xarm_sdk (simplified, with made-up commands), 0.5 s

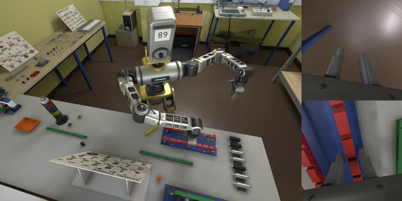R 434 113 827, 1 -1 -100, 92 -40 1, 28. L 201 499 927, 0 0 -100, -90 43 0, 29. Base. Camera 779 -160 1665, -66 9 -74, 18 98 -4
right.set_servo_cartesian([434.2, 113.4, 827.1, 179.6, 0.1, 66.3])
right.set_gripper_position(215)
left.set_servo_cartesian([201.4, 498.6, 926.8, -179.9, -0.2, -115.7])
left.set_gripper_position(223)
base.move(0.0, 0.0, 0.0)

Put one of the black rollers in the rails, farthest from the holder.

right.set_servo_cartesian([426.0, 37.7, 878.9, 179.6, 0.1, 66.3])
left.set_servo_cartesian([297.8, 468.3, 898.1, -179.9, -0.2, -115.2])
left.set_gripper_position(254)
base.move(-0.1, 0.0, 0.0)
